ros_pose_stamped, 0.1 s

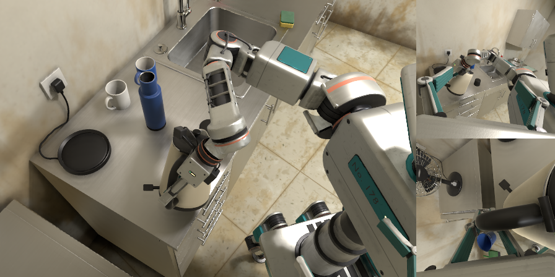R 577 -179 213, 60 6 -80, -54 -70 -46, 23. L 329 85 488, 10 -98 -14, -99 -11 5, 144. Camera 581 158 990, -17 -52 -84, -96 27 2
right_pose: {position: {x: 0.5774, y: -0.1794, z: 0.2132}, orientation: {x: -0.880, y: 0.355, z: -0.280, w: 0.147}}
right_gripper: {position: 0.0226}
left_pose: {position: {x: 0.3289, y: 0.0848, z: 0.4875}, orientation: {x: 0.573, y: -0.492, z: 0.474, w: 0.452}}
left_gripper: {position: 0.1440}

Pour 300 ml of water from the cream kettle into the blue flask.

right_pose: {position: {x: 0.5764, y: -0.1795, z: 0.2164}, orientation: {x: -0.885, y: 0.353, z: -0.276, w: 0.127}}
right_gripper: {position: 0.0000}
left_pose: {position: {x: 0.3281, y: 0.0855, z: 0.4877}, orientation: {x: 0.573, y: -0.492, z: 0.475, w: 0.452}}
